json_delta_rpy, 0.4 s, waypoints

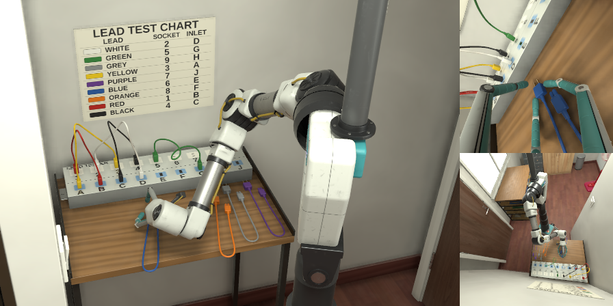R 505 -434 838, 38 -75 -55, -25 48 -84, 39, tips 0 -27 199, 23 11 199, -23 11 199. Base. Camera 100 1110 2116, 8 -83 -56, -99 -12 3

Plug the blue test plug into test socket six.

{"arm": {"position": {"x": 0.1, "y": -2.0, "z": -1.4}, "rotation": {"roll": 0.0, "pitch": 0.1, "yaw": 0.1}, "grip": 0.09, "thumb": {"thumb_x": 0.0, "thumb_y": 13.4, "thumb_z": 0.0}, "index": {"index_x": -11.7, "index_y": -4.3, "index_z": 0.3}, "middle": {"middle_x": 9.9, "middle_y": -3.9, "middle_z": -0.1}}, "base": {"forward": -0.2, "left": 0.6, "turn_left": 0.0}}
